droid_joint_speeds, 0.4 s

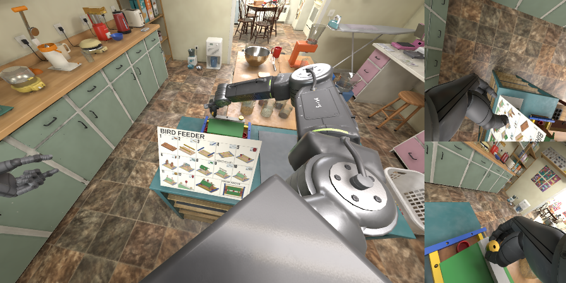R joints 92 59 -118 86 55 -42 67, 598 -391 170, 0 1 -100, 95 -30 0, 17, tips 12 24 104, 20 52 105, 5 54 105, -8 33 49, -18 34 44. L joints 118 66 -118 108 117 -59 135, 504 202 355, 22 -89 -40, 2 -41 91, 25, tips 13 -13 105, 13 -66 106, 6 -37 62, -8 -34 56, -18 -33 50. Torso joints 882. Base. Head -35 52. Camera 116 -43 685, 50 -35 -79, -57 -82 0

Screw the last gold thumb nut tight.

[-0.03, -0.32, 0.05, -0.16, 0.03, -0.85, 1.11, 0.97, 0.000, 0.000, 0.000, 0.000, 0.000, 0.000, 0.000, 0.000, 0.000, 0.000, 0.002, -0.002, -0.001, 0.003, -0.001, 0.01, 0.00, 0.01, 0.00, 0.01, -0.01, 0.00, 0.68, 0.000, 0.000, 0.000, 0.000, 0.000, 0.000, 0.000, 0.000, 0.000, 0.000, 0.000, 0.000, 0.000, 0.000, 0.000, -0.005, 0.000, 0.000, 0.000, 0.00, 0.00]
